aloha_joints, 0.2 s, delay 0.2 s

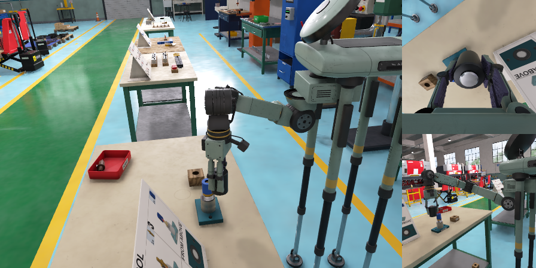R joints -12 110 -77 72 -75 107 -69, 588 447 177, 0 1 -100, 37 93 1, 50. Torso joints 618. Base. Camera 624 1212 702, 1 -90 -44, -100 0 -4
[-0.215, 1.916, -1.350, 1.257, -1.301, 1.869, -1.209, 0.42, 0.618, 0.000, 0.000, 0.000]

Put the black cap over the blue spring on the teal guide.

[-0.058, 1.886, -1.295, 1.349, -1.305, 1.898, -2.073, 0.34, 0.618, 0.000, 0.000, 0.000]
